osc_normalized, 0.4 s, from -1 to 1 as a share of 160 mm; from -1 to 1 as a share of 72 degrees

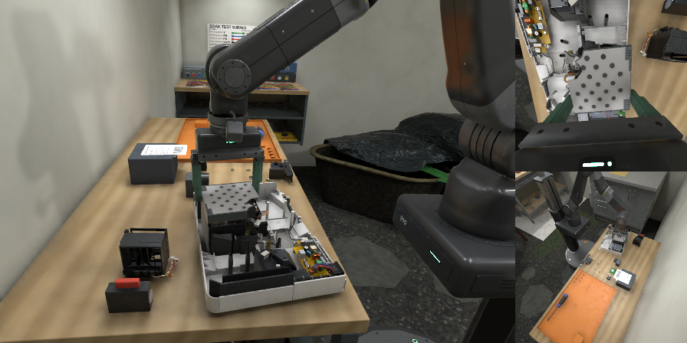R 581 -6 99, 0 0 -100, 97 23 0, 100. Camera 566 523 379, -7 -91 -41, -100 6 5

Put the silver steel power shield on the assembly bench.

[0.007, -0.002, 0.096, 0.000, 0.000, 0.000, -0.64]
